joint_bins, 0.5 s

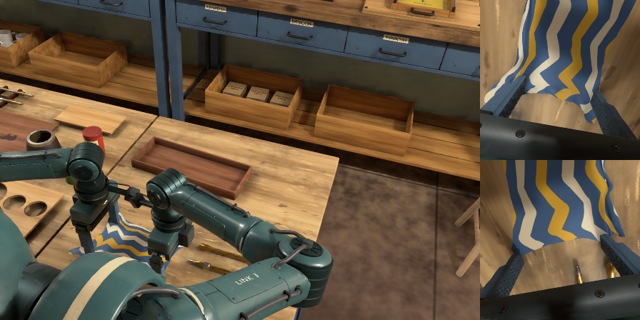R joints 65 32 -86 102 68 -86 -19, 418 -100 13, 0 0 -100, 100 -1 0, 107. L joints 58 26 -75 97 62 -93 -24, 430 79 13, 0 0 -100, -100 1 0, 91. Torso joints 387. Base. Camera -148 -415 816, 74 23 -63, 33 -94 4

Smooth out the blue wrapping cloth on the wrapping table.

128 128 128 128 128 128 128 250 128 129 128 129 128 127 128 226 128 128 128 128
